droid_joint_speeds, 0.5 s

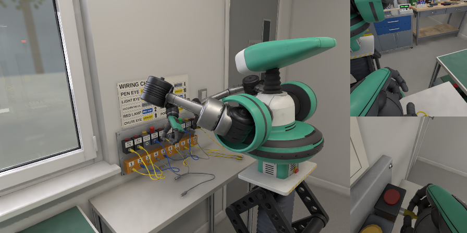R joints 106 25 -117 83 -107 86 -22, 593 -169 195, 36 14 -92, -1 -99 -15, 2, tips 18 35 106, 19 57 108, 7 45 62, -10 43 55, -22 42 50. L joints 122 35 -126 100 -57 112 66, 374 251 279, 7 53 -84, 100 1 9, 13, tips 18 -27 106, 17 -67 107, 7 -43 74, -10 -40 66, -21 -39 59. Torso joints 317. Base. Camera -371 810 666, 74 -61 -27, -65 -76 -5

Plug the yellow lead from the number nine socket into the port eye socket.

[0.00, 0.00, 0.00, 0.00, 0.00, 0.00, 0.00, 1.00, 0.000, 0.001, -0.001, 0.002, -0.004, -0.005, 0.000, -0.001, 0.002, 0.001, 0.000, 0.002, 0.000, 0.000, 0.000, 0.00, 0.00, 0.00, 0.00, 0.00, 0.00, 0.00, 0.87, 0.000, 0.000, 0.000, 0.000, 0.000, 0.000, 0.000, 0.000, 0.000, 0.000, 0.000, 0.000, 0.000, 0.000, 0.000, 0.000, 0.000, 0.000, 0.000]
